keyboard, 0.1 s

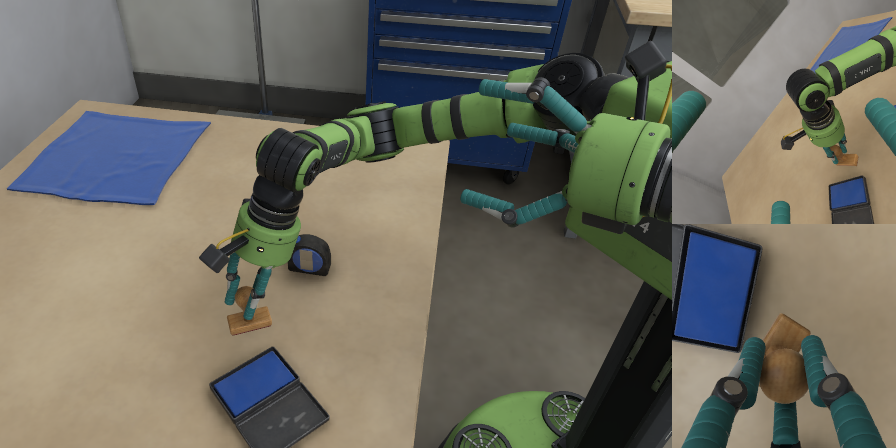R -131 614 548, -31 93 -17, -95 -29 12, 28. L 138 290 460, -79 13 60, 61 28 74, 102. Camera 720, 0 65 76, 100 0 0

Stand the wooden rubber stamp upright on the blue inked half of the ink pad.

R> d3 f5 s15 q3 x13
